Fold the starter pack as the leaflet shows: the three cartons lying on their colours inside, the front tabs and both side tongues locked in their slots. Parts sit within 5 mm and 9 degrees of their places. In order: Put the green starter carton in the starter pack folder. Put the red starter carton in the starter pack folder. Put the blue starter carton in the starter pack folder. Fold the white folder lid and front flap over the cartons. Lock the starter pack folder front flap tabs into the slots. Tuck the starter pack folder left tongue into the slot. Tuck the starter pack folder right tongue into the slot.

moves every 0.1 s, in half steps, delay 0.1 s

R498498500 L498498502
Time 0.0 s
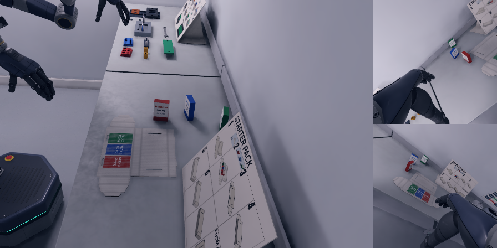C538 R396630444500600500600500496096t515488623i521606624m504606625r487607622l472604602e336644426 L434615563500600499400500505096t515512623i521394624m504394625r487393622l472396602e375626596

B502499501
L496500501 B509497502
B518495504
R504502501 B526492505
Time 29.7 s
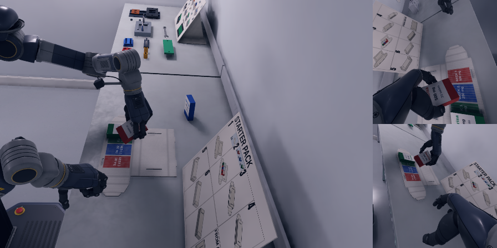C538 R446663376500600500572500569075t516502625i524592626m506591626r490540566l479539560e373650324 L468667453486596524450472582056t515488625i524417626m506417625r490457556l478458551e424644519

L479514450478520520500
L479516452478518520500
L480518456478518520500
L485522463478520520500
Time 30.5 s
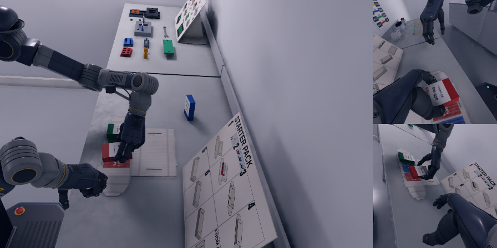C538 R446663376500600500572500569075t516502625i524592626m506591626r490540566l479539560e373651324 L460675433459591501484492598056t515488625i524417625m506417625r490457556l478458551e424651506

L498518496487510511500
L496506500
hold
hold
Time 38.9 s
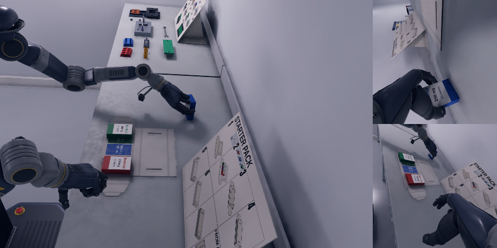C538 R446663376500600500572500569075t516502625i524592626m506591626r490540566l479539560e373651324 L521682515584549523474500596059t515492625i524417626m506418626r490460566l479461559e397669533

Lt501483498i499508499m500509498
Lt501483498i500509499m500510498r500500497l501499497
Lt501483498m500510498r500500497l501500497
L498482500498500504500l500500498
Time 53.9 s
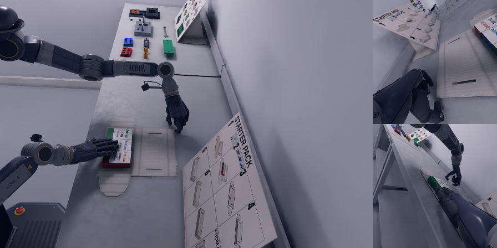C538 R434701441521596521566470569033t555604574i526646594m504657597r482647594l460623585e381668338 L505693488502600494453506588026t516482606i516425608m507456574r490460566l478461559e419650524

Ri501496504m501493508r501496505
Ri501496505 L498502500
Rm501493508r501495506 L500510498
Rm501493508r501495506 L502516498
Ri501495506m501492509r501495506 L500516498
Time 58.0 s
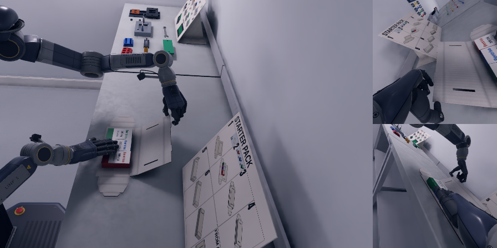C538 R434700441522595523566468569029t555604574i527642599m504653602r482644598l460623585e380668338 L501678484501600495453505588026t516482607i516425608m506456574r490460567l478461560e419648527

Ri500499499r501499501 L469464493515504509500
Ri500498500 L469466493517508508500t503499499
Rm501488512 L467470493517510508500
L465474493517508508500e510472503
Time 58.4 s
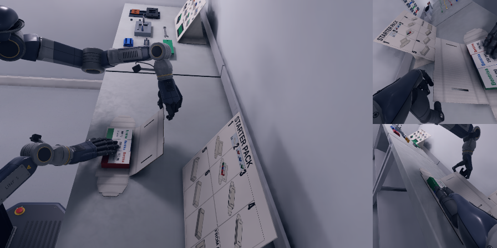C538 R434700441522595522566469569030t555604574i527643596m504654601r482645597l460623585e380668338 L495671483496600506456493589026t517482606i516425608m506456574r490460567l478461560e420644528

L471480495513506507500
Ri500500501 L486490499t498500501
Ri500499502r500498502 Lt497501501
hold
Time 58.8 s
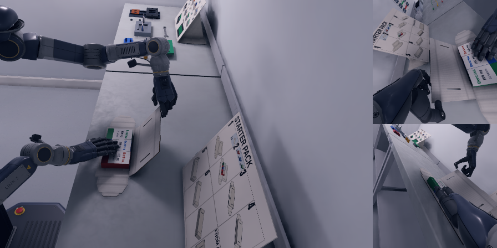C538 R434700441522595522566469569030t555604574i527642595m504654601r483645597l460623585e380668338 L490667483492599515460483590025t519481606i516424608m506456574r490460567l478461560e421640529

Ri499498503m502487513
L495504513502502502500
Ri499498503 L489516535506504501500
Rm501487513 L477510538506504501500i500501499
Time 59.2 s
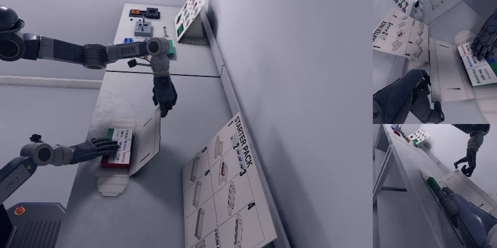C538 R434700441522595522566469569030t555604574i527643596m504654601r483645597l460623585e380668338 L489667483491598515461482590026t517482607i516424608m506456574r490460567l478461560e421640529

Ri500498503 L460486520
Ri500498503m500487513r499498502 L444472503
Ri500498504m500487513 L436472498i501502500m501500500
Ri500498503r499498502 L430482499
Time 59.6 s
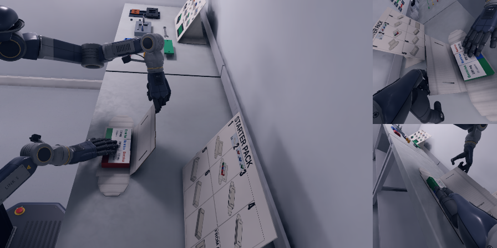C538 R434700441522595522565469569030t555604574i527643597m505654601r483645597l460623585e380668338 L482665488491598518462480590026t516482607i516424607m506456574r490460567l478461560e417642534

Ri500499502r499498503 L428490499e470520527
Ri499495505m500486513r499497503 L428500499i500502500m500500502
Ri500499501m499487513r499498502 L427506495i500502500
L433508492e469522517
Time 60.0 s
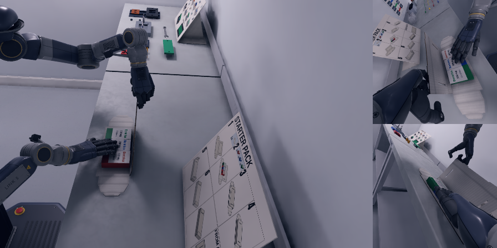C538 R434700441522595523565469569029t555604574i527643598m505653602r482644598l460623585e380668338 L467662488492598518462480590026t516482607i517425607m507457574r490460567l478461560e411647540

Ri500500499 L443512495e470508525
Rr500499502 L452518498e470508525
Ri500500499m499488511 L454524498e469520515
Ri500500499r500499501 L456528498i500500501e469528507
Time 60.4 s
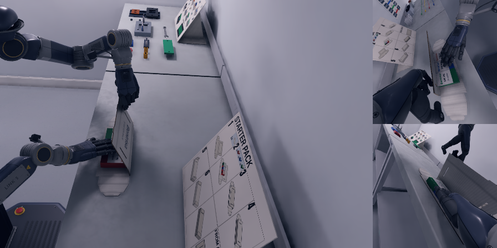C538 R434700441522595523565468569029t555604574i526643598m505653602r482644598l460623585e380668338 L454665487492598518462480590025t516482607i516426607m507457575r490460567l478461560e404651545

Ri501500498r500499500 L462532500
R500512496i501500498 L470530501i500499501
R502504496i501500498 L478524502
R502494498i500500497r501498502 L486518501
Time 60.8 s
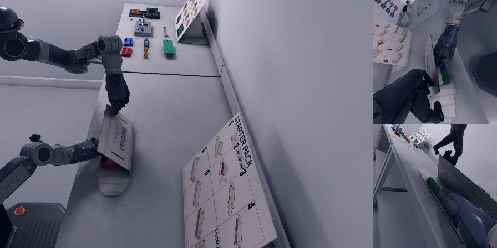C538 R434700441522595522565469569029t555604574i527643598m505653602r482644598l460623585e381668338 L445671486491598518462480591025t516482607i516426607m507457575r490460567l478461560e397657546

R500488498i500501496r500501500 L492512503
R498484498i500502496r500502499 L496510502
R498482498i500501500m497492507
R491486493i500500501m498497503 L498504500
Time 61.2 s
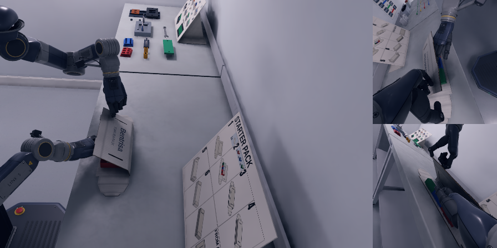C538 R434697441519596520566472570026t555604574i527643596m505647609r482645598l460623585e384667338 L443674487491598518463480591025t516482607i516425607m507457575r490460567l478461560e394659546

R478492482m498499501 L498504500i499498502
R464494459498498502500m499502499 L498506500
R452492432496490504500m500505495r500500499 L498508500
R444490417493484507500m501507493 L496508498
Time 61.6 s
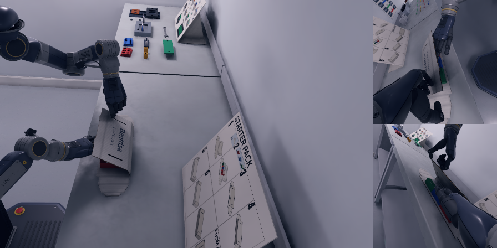C538 R430694436518597519566474570025t555604574i527643597m503645611r482645598l460623585e381663334 L443675487491598518463480591026t516482607i516425608m507457575r490460567l478461560e394660546

R444488417491484509500m502506493r500500499 L496510498
R449482422487486511500m501505495r501500500 L496510498
R451472428483488512500r500500501e483334463 L496510500
R463474445487490509500e482368484 L496508500i500498500
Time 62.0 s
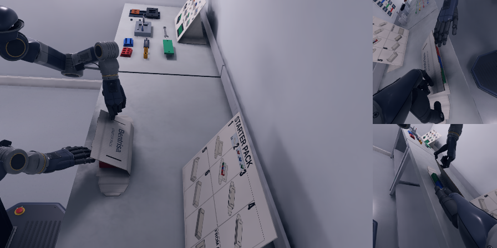C538 R418692418510599514559483579029t555604574i527643597m504652603r482645597l460623585e372633317 L443677486491598518463480591026t516482607i516425608m507457575r490460567l478461560e392661545

R481488474493494507500e494432497
R495496494
Rr500500499
R498500500 L498500500
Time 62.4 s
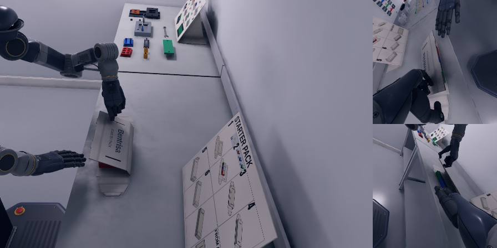C538 R413688410505600508556491583030t555604574i527643597m504654602r482645598l460623585e369615315 L442678486491598518463480591026t516482607i516425607m507457575r490460567l478461560e392662545

Rr500500499
R500484504500498500500 L496504500
R509454509498494500500 L496512500500496500500
R523436526494490503500 L498520502500494500500
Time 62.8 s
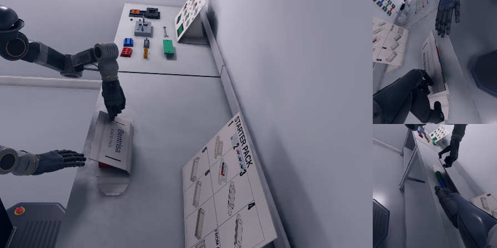C538 R413687410505600508555491583030t555604574i527643597m504654602r482645597l460623585e370613316 L442678486491598518463480590026t516482607i516425607m507457575r490460567l478461560e391662545

R535442551494486503500 L500528502
R545456570494486503500e626492538 L500530502i499498501
R551464576494488503500e625528545 L500528502
R549470578496488502500e616536556 L500524504
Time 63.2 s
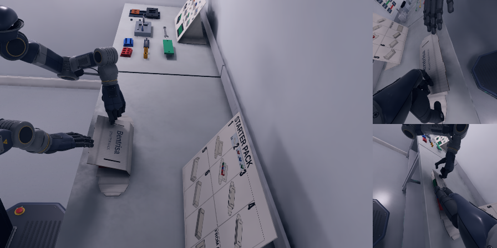C538 R420675420502600503547496588030t555604574i527643597m504654602r482645597l460623585e392601322 L442683486491598517460480590026t516482607i517425607m507457575r490460567l478461560e389665544

R545478578496486502500 L498520502i499498502
R545488574494484503500 L498514500i499498502
R545500570492482503500
R533506555494484503500
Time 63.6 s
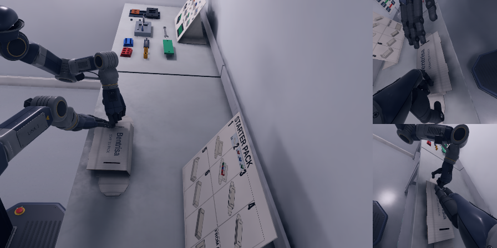C538 R431670437499600499538501593030t555604574i527643597m504654602r482645597l460623585e416605336 L442686486491598517460480590026t516482607i516425607m507457575r490460567l478461560e387667544

R514504525
R502500504500498498500 Li499497502
hold
hold
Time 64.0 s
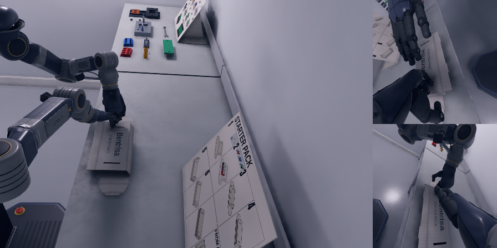C538 R436671444498600496531505595030t555604574i527643597m504654602r482645597l460623585e424606344 L442687486491598517460480590026t516482607i516425607m507457575r490460567l478461560e386667544

Rt502499501i499499502m500499501
Rt517484510i496492510m499481515r500493507l500499501
Rt522456528i492482517m499436523r502457523l502483513
Rt503427543i490473521m501401495r505412509l510441516
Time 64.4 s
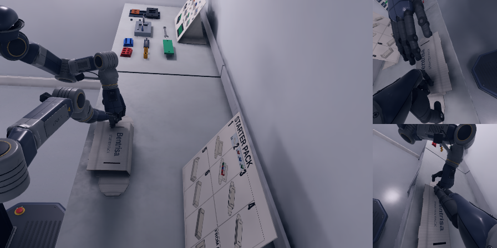C538 R436671444499600496530504595030t560601576i526641599m504649606r482643598l460623585e424606344 L442686486491598517460481590026t516482607i516425608m507457575r490460567l478461560e386667544

Rt462410541i493474516m503415458r507408470l517421488
Rt441424523i496479511m502455454r506441451l515438461
Rt452455506m501489475r503481462l512475463
Rt476479497m500498493l506497482
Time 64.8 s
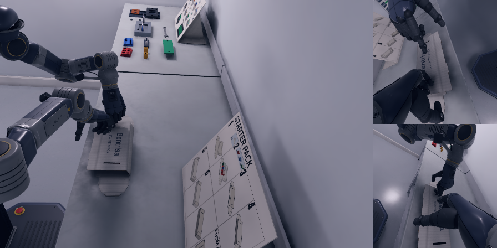C538 R436671444499600496531504595053t541509626i516609623m506545584r489543584l474542580e424606344 L442686486491598517460480590026t516482607i516425608m507457575r490460567l478461560e386667544

Rt491492497m500499495r500499493l502500494
R502506504t497508500i500493502m500500496r500500496l501500496
R507518515500498500500t498515500i500489501
R510528525t500515498i500487501e523516528
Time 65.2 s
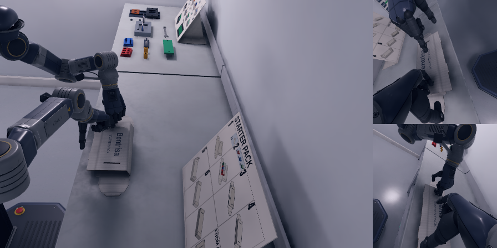C538 R436671444499600496531504595068t516490623i515604624m506543575r490540567l479539561e424607345 L442686486491598517460480590026t516482607i516425608m507457575r490460567l478461560e386667544

R510534525500498500500t500506499i500489497e521512526
R508534519500498500500t500502498i500495498
R505532512t500506500i500495501m500500499r500500499l500500499 Li499497501
R502524504t500501499i500501500
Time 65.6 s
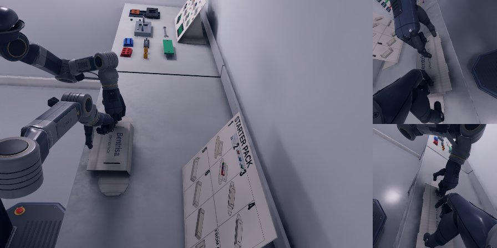C538 R439678449498600496529505596047t515504623i515588623m506544575r490540567l479539560e428610350 L442687486491598517460481590026t516482607i516425608m507457575r490460567l478461560e387667544

R500512500i500500499 Li499497501
R500502500500498500500t499497500
Rt497499500m500500501l500500501
hold
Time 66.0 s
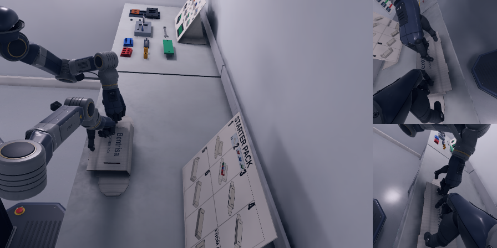C538 R439682450498600496528505596045t515505622i515588623m506544574r490540566l479539559e429612351 L442687486491598517460480590026t516482607i516425608m507457575r490460567l478461560e387667544

R498504498500502500500
R500516498500504500500
R500522498 L500504500
R500522498502502498500 L500510500
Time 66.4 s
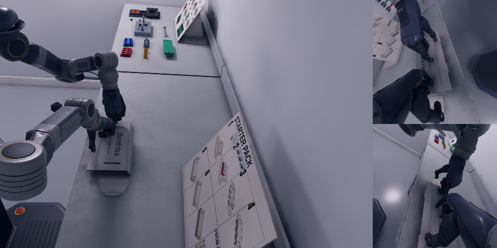C538 R439683450498600496529505596046t513505622i515588623m506544575r490540566l478539560e429613351 L442687486491598517460480590026t516482607i516424608m507457575r490460567l478461560e387667544

R497524494504502498500 L500512500
R497532490512500497500 L500514500
R499538490518500494500e477540470 L500516500
R501540492520500494500i500502500e471548467 Le496498502
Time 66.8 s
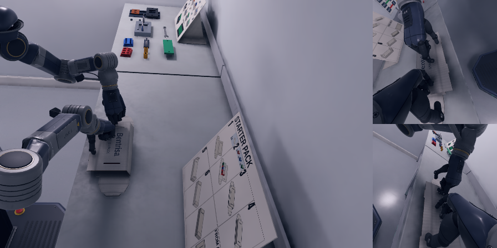C538 R439685450501600503530496595045t512505622i515587622m506544575r490540566l478539560e427618348 L442687486492598517460481590026t516482607i516425606m507457575r490460567l478461560e386668543

R505542493522500494500e467560467 L500514502
R508540495518500496500e474548476 L500514502504500504500i499496504
R506528497504500500500t497500500 L500510502i499496504
R506510499486500505500 L498506502i499495505
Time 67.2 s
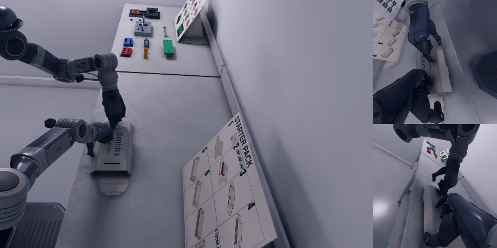C538 R439687450505598517530482594046t518505622i514589622m506544575r490540566l478539560e422624342 L442688486492598517459481589025t516482607i517426606m507457575r490460567l478461560e386667544

R504500502478498506500t496500500 L498504502
R504502502486498503500i501499501 L498504502i499494504
Rt495501500
R500508496t495502499
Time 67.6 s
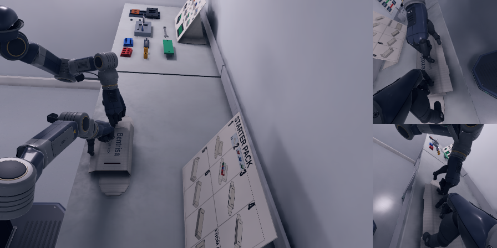C538 R439686450502600509530491595047t518504622i515588622m506544575r490540566l478539560e425619345 L442687486491598517460481589026t516482607i516425608m507457575r490460567l478461560e386667544

Rt493502499 Li499495503
Rt495502499i501499501 L500502502
Rt495503499 L500494502
Rt496504500 L500480500i499495502
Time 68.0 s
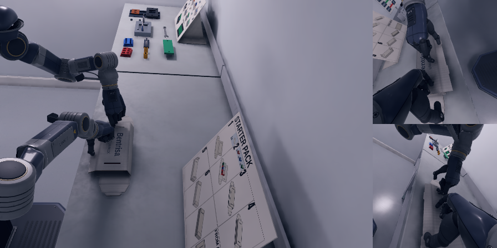C538 R439686450502600509530491595046t516505621i515589622m506544575r490540566l478539560e425619345 L442687486491598517460480589026t516482607i516425609m507457575r490460567l478461560e386667544

Rt496504500 L498464498i499497500
Rt497505500 L513458493498504500500i501503498
Ri501497500 L545466482492512501500i501504497
L567478468488516503500i501504498
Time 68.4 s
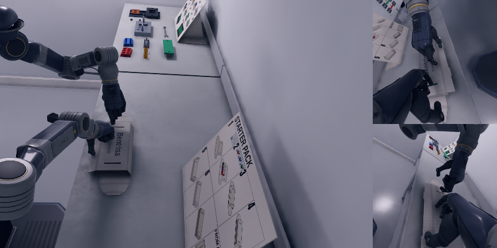C538 R439686450502600508530491595044t515507621i515590623m506544575r490540566l478539560e425619345 L443680486491598518461480590028t516482607i515421610m507457575r490460567l478461560e391663544

Rt497503499 L574490453488516503500
L571500441490514501500
Ri500496501 L564506432490514501500
Rt496502500 L559512424490514501500e556478451
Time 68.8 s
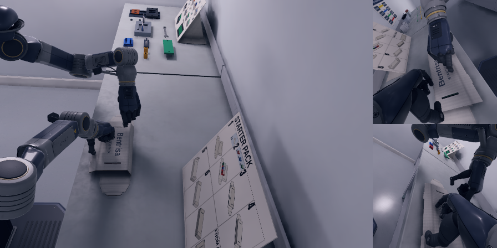C538 R439686450502600508530492595043t515509621i515590622m506544575r490540566l478539560e425619345 L459677475490599511472487595026t516482607i516425608m507457575r490460567l478461560e406657538

Ri500495501 L557518418490514499500e551480445
L549526417488516499500e544488438
Rt496501499 L535534420484518501500e532498437
Ri501495500 L516540438486516501500e517508450
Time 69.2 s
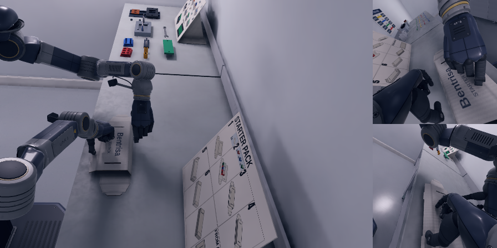C538 R439686450502600508530491595042t514510621i515589623m506544575r490540566l478539560e425619345 L471681457489599504484494599026t516482607i516425608m507457575r490460567l478461560e418652525

L499542470e500516478
L487540495498502498500
L486532503
Rt496502500 L486522501
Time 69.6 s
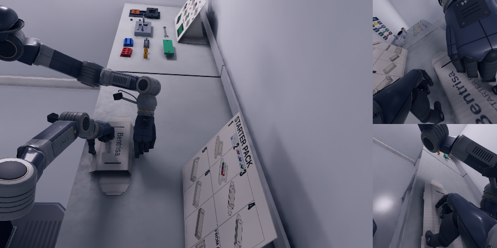C538 R439686450502600509530491595042t514509620i515589622m506544575r490540566l478539560e425619345 L473690449488599499492500600026t516482607i516425608m507457575r490460567l478461560e418655519

Ri502494500 L488510499
R500512498502500498500 L490504499
R502520498508500495500 L492500499
R506526495516500495500t496501500
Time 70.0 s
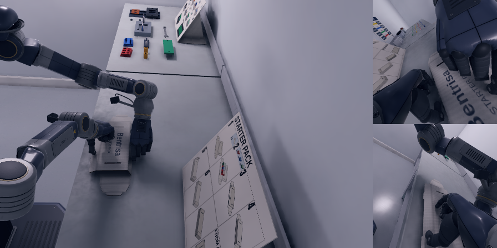C538 R439686450503600509531490595041t514509620i516588622m506544575r490540566l478539560e425620345 L470693449489599499492501600026t516482607i516425608m507457575r490460567l478461560e416658520

R512526495520500494500
R518524498519500492500i499496500
R524522500521502492500i499497500
R524516498521502492500t494501500
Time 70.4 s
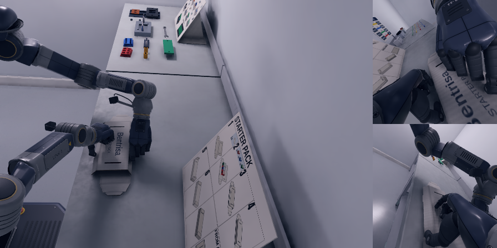C538 R440687450507597522530477592040t517509620i517586622m506544575r490540566l478539560e420627339 L470693449489599499492500600026t515482607i516425608m507457575r490460567l478461560e416658520

R522510498517502492500t494501500i499500501 L496500500t502499500
R516502501513502493500t494501500i499501501
R512494501509502493500t494501500i499503500 L490502499i500500499
R510492501507500493500 L488502499t503499500
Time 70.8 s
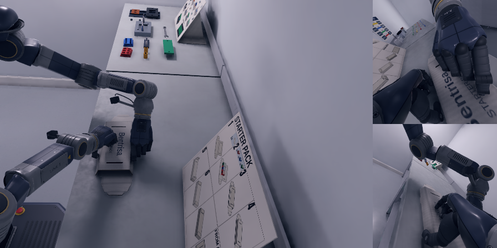C538 R444688450511593534531464588042t523508621i515585623m506544575r490540566l478539560e415631336 L471693449489599498491501600026t515482606i516424608m507457575r490460567l478461560e416658520

R510488501i500502500 L486502497i500501499
R510488501t492503500i500501500 L486502497t504500500
R512492503502500496500t491504500 L486502497
R516498503504500496500 L484502497
